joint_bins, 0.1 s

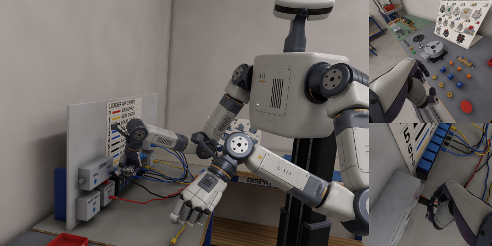R joints 20 16 -8 90 -2 -105 139, 562 -338 149, 51 14 -85, -54 -72 -44, 0, tips 17 39 106, 19 54 107, 6 45 63, -10 43 56, -22 42 51. L joints 14 32 -28 120 6 -84 79, 523 198 229, 20 -29 -93, -82 -57 0, 18, tips 17 -24 106, 17 -70 107, 6 -44 74, -10 -40 66, -22 -39 60. Torso joints 937. Base. Camera 804 788 574, -41 -90 -16, -91 41 7

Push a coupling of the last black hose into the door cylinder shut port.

130 128 128 127 128 127 127 0 128 128 128 128 128 128 128 128 128 128 128 128 128 128 128 128 128 128 128 128 128 128 49 128 128 128 128 128 128 128 128 128 128 128 128 128 128 128 128 128 128 128
